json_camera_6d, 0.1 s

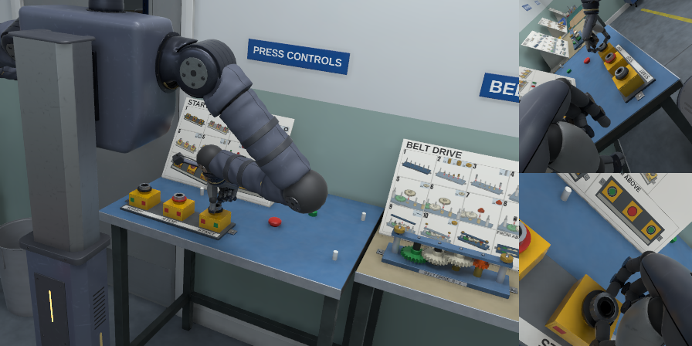R -122 106 1415, -9 92 38, 31 -33 89, 16, tips 16 25 106, 18 67 108, 7 45 63, -10 43 56, -22 42 51. L -567 -130 1597, 14 96 25, -85 -1 53, 19, tips 15 -23 125, 15 -70 125, 6 -43 74, -10 -41 66, -22 -39 59. Camera 700, 8 -92 -38
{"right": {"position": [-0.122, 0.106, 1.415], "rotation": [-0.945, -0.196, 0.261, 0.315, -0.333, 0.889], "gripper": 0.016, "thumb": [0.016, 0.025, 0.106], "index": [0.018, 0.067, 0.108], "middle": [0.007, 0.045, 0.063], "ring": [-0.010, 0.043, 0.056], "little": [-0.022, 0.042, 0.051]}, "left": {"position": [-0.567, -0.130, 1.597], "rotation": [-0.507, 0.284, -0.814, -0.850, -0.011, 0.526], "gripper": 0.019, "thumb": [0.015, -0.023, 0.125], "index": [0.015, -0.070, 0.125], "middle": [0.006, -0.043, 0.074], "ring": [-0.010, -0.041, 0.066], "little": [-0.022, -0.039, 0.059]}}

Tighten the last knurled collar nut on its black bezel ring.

{"right": {"position": [-0.123, 0.105, 1.417], "rotation": [-0.879, -0.248, 0.408, 0.470, -0.298, 0.831], "gripper": 0.001, "thumb": [0.017, 0.031, 0.104], "index": [0.019, 0.058, 0.105], "middle": [0.007, 0.045, 0.063], "ring": [-0.010, 0.043, 0.056], "little": [-0.021, 0.041, 0.051]}, "left": {"position": [-0.567, -0.130, 1.598], "rotation": [-0.507, 0.284, -0.814, -0.850, -0.010, 0.526], "gripper": 0.019, "thumb": [0.015, -0.023, 0.125], "index": [0.015, -0.070, 0.125], "middle": [0.006, -0.043, 0.074], "ring": [-0.010, -0.040, 0.065], "little": [-0.021, -0.039, 0.059]}}
